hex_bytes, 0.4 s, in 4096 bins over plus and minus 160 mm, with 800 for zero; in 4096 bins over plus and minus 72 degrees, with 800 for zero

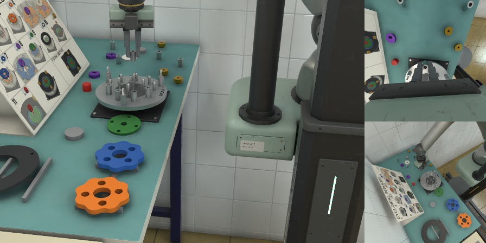R -125 512 1287, -1 100 0, 100 1 5, 15. Camera 614, 0 49 87, 100 -1 0

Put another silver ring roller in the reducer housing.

5E685F8637FE7FB80FFFF
